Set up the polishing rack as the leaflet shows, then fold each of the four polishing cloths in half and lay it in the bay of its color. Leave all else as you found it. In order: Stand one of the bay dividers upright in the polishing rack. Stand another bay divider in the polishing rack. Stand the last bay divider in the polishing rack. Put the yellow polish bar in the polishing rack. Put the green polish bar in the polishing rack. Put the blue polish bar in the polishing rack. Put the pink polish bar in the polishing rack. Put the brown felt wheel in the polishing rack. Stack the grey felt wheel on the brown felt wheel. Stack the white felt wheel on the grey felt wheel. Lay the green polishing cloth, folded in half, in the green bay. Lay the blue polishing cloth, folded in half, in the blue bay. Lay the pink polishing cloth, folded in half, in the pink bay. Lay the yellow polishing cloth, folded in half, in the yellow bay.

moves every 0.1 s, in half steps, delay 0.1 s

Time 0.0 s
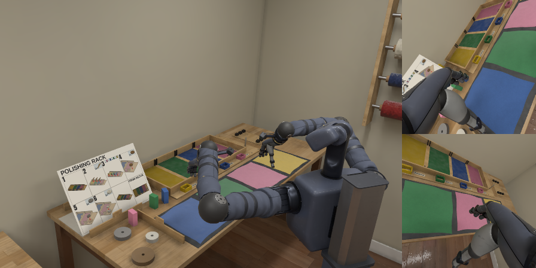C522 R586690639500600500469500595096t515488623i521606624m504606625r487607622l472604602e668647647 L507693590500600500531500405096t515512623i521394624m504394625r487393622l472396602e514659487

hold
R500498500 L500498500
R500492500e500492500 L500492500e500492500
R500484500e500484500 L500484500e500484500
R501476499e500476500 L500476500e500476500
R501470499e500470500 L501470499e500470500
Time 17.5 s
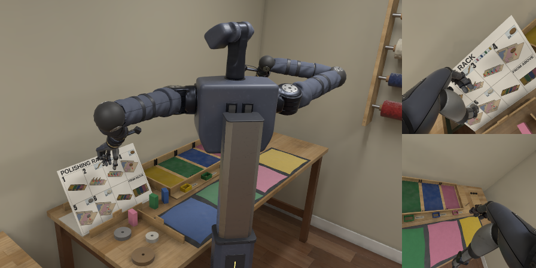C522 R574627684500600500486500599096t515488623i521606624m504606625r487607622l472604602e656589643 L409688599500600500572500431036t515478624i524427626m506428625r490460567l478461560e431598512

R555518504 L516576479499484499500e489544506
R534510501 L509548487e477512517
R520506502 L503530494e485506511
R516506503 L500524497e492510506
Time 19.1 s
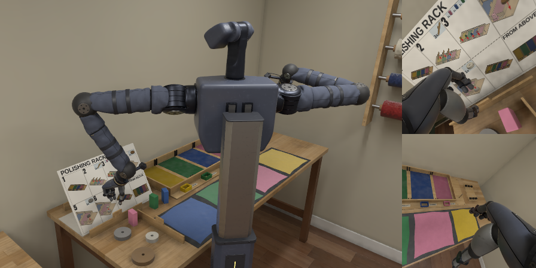C522 R600636686500600500486500599096t515488623i521606624m504606625r487607622l472604602e669599615 L413725594500600500577500436036t515478624i524428626m506428625r490460567l478461560e395607572

hold
hold
hold
L499512499t500496501i500506500m500504501
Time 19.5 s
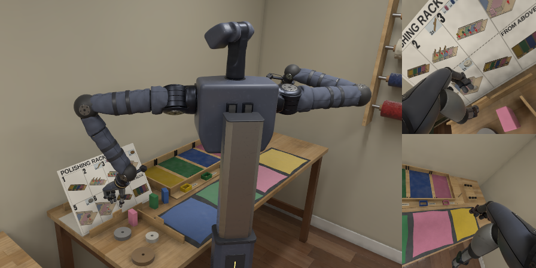C522 R601635686500600500487500599096t515488623i521606624m504606625r487607622l472604602e669599615 L413726593500600500577500436036t515478624i524428626m506428625r490460567l478461560e395608573

L498526496e501524520
L498538496t500496500m500505500e503538527
L497546495t500496499i500503499r500500499e506544529
L497540497t500498500i500501500m500502500e508538521
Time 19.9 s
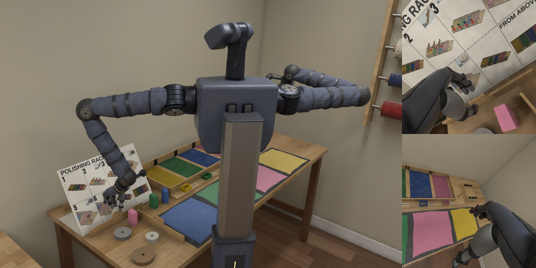C522 R601636686500600500487500599096t515488623i521606624m504606625r487607622l472604602e669600615 L413732593500600500577500436026t515474625i524433626m506432625r490460567l478461560e396613577

L498530496t500499500e506526508
L499516499
hold
hold
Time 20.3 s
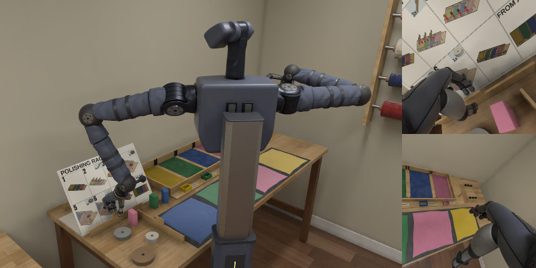C522 R601636686500600500486500599096t515488623i521606624m504606625r487607622l472604602e669599615 L412738592500600500577500436024t515472624i524434626m506433626r490460566l478461560e397619580

hold
Lt500496500i500505500m500505500
Li500506500m500506500
Lt500496500i500507500m500506500
Lt500496500i500507500m500506500
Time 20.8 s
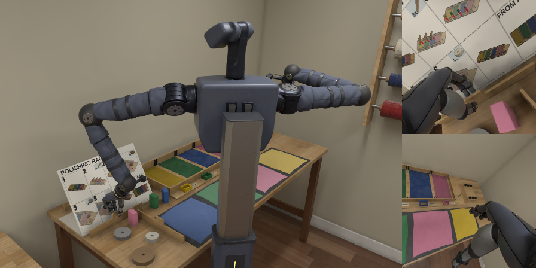C522 R601635686500600500487500599096t515488623i521606624m504606625r487607622l472604602e669599615 L412738592500600500577500436015t515469624i524440626m506439626r490460566l478461560e397619580

Lt500496500i500507500m500506500
Lt500496500i500507499m500506499
Lt500496500i500506499m500506499
Lt500495500m500506500
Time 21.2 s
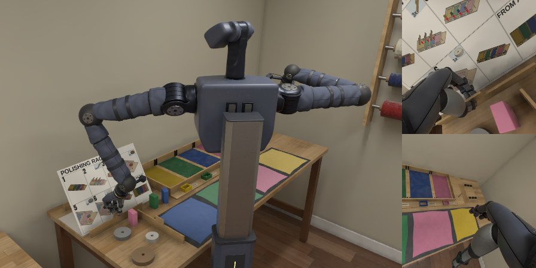C522 R601636686500600500487500599096t515488623i521606624m504606625r487607622l472604602e669599615 L412738592500600500577500436004t515465625i524447626m506446625r490460566l478461560e397619580

Lt501489497i498506498m500504498r500500499l501500499
Lt502478491i497510496m499508495r500500497l501500497
Lt504469485i496515493m499512492
Lt503471486i496515493m499513492r500500497
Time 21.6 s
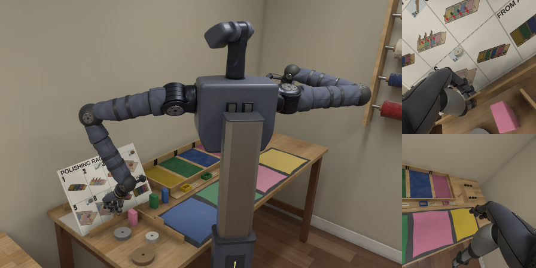C522 R601636686500600500487500599096t515488623i521606624m504606625r487607622l472604602e669599615 L412738592500600500577500436001t515463624i524447626m506447625r490460564l479461558e397619580

Lt503471486i494517493m499515492r500500497l501499497
Li493515493
Lt504471486r500500497
L500496500i492513494m498516491r500499497l500500498
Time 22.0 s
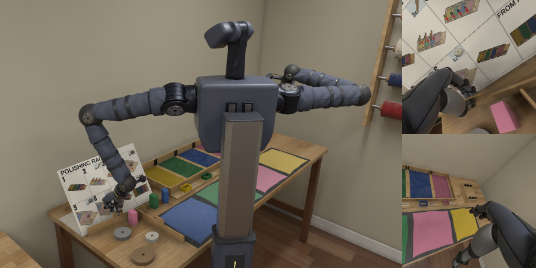C522 R601635686500600500487500599096t515488623i521606624m504606625r487607622l472604602e669599615 L412738592500600500577500436000t515463624i527450625m507446625r490460561l479460555e397619580

L500480500
L499460501t506470486r500499497l500500498
L504438501i498517492l500499498
L513420504t504471486i499519491m498513492r500499498
